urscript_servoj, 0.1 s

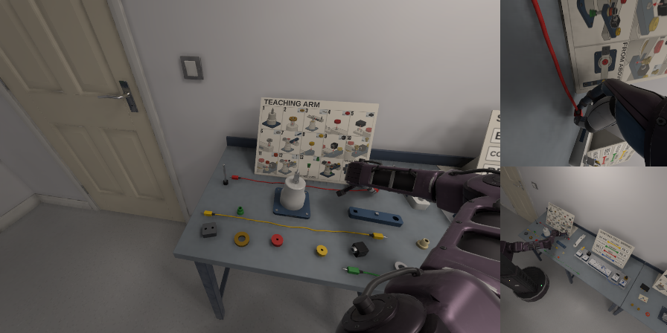R joints 21 93 -49 90 31 -67 51, 320 -664 26, -45 -54 -71, 77 -64 0, 1, tips 12 28 104, 18 47 105, 6 36 57, -8 34 52, -17 33 47. Torso joints 571. Base. Head -30 38. Camera 125 -48 505, 68 -40 -62, -51 -86 0
servoj([0.3669, 1.6256, -0.8600, 1.5723, 0.5418, -1.1693, 0.8841])
rq_move(251)
set_thumb([0.012, 0.028, 0.104])
set_index([0.018, 0.047, 0.105])
set_middle([0.006, 0.036, 0.057])
set_ring([-0.008, 0.034, 0.052])
set_little([-0.017, 0.033, 0.047])
set_torso([0.571])
set_base([0.000, 0.000, 0.0000])
set_head([-0.5295, 0.6659])

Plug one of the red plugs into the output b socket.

servoj([0.3873, 1.6968, -0.8375, 1.6285, 0.6040, -1.1931, 0.8467])
rq_move(255)
set_thumb([0.015, 0.044, 0.098])
set_index([0.017, 0.032, 0.098])
set_middle([0.006, 0.036, 0.055])
set_ring([-0.008, 0.034, 0.051])
set_little([-0.017, 0.033, 0.045])
set_base([0.000, 0.000, 0.0001])
